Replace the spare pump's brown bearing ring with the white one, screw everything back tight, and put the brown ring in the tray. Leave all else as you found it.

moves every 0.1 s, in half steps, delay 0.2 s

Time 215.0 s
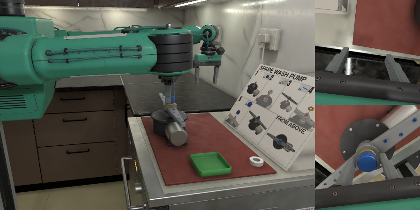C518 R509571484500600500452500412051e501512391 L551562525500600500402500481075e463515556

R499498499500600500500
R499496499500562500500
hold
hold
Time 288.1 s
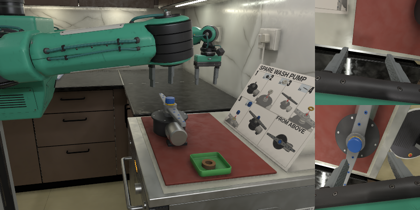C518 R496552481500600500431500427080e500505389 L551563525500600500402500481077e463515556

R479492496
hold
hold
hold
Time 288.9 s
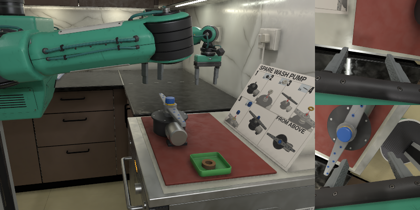C518 R492550480500600500440500420080e500504388 L551563525500600500402500481077e463515556

hold
hold
hold
hold
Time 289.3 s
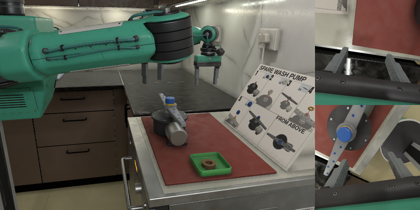C518 R492550480500600500440500420080e500504388 L551563525500600500402500481077e463515556

done
